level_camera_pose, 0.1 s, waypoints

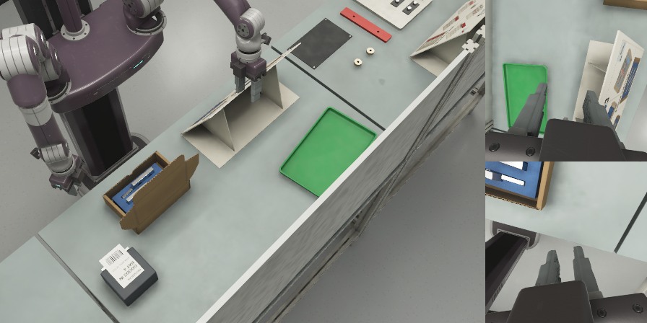R -441 1408 694, -1 100 1, -28 1 -96, 22. L 62 1232 922, 3 97 -26, -70 20 68, 50. Base. Camera 1578, 3 87 49, 100 -4 0
R390852423499600501472501404022 L515808481503597474430520568050 B500500500

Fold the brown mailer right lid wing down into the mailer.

R389852423500600501471501404022 L515808480502597474429520568050 B470451503
